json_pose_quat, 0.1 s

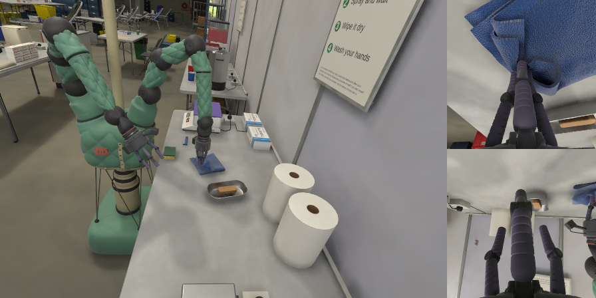R 421 279 180, 17 65 -74, -86 -26 -43, 67. L 196 481 40, 0 0 -100, -35 94 0, 8. Camera 1212 427 759, -84 14 -52, 8 99 14
{"right": {"position": [0.421, 0.279, 0.180], "rotation": [0.341, -0.787, 0.503, 0.107], "gripper": 0.067}, "left": {"position": [0.196, 0.481, 0.040], "rotation": [0.001, -0.176, 0.984, -0.001], "gripper": 0.008}}

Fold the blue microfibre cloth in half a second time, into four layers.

{"right": {"position": [0.421, 0.278, 0.180]}, "left": {"position": [0.193, 0.480, 0.040], "rotation": [0.001, -0.177, 0.984, -0.002], "gripper": 0.004}}
